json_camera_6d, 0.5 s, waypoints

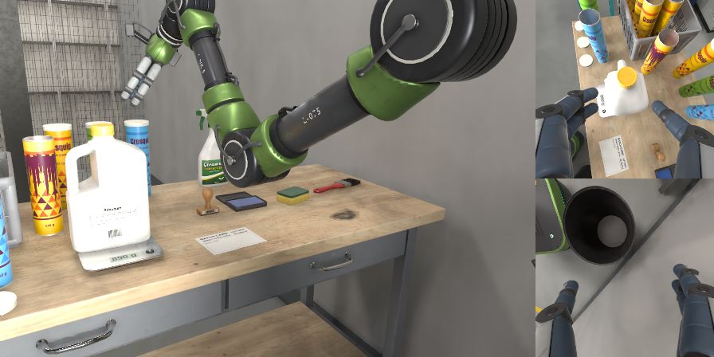R 722 326 1023, -3 96 27, 22 -26 94, 126, tips 0 -75 146, 12 74 147, -12 74 147. L -295 -182 908, -56 83 8, -26 -27 93, 73, tips 0 46 145, 12 -44 147, -12 -44 146. Camera 1318, 3 -96 -27
{"right": {"position": [0.722, 0.326, 1.023], "rotation": [-0.974, -0.088, 0.208, 0.224, -0.259, 0.939], "gripper": 0.126, "thumb": [0.000, -0.075, 0.146], "index": [0.012, 0.074, 0.147], "middle": [-0.012, 0.074, 0.147]}, "left": {"position": [-0.295, -0.182, 0.908], "rotation": [-0.789, -0.497, -0.361, -0.256, -0.269, 0.929], "gripper": 0.073, "thumb": [0.000, 0.046, 0.145], "index": [0.012, -0.044, 0.147], "middle": [-0.012, -0.044, 0.146]}}

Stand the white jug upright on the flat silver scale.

{"right": {"position": [0.721, 0.326, 1.022], "rotation": [-0.974, -0.089, 0.208, 0.224, -0.261, 0.939], "gripper": 0.126, "thumb": [0.000, -0.075, 0.146], "index": [0.012, 0.074, 0.147], "middle": [-0.012, 0.074, 0.147]}, "left": {"position": [-0.287, -0.189, 0.909], "rotation": [-0.791, -0.495, -0.360, -0.257, -0.265, 0.929], "gripper": 0.074, "thumb": [0.000, 0.046, 0.145], "index": [0.012, -0.045, 0.147], "middle": [-0.012, -0.044, 0.146]}}
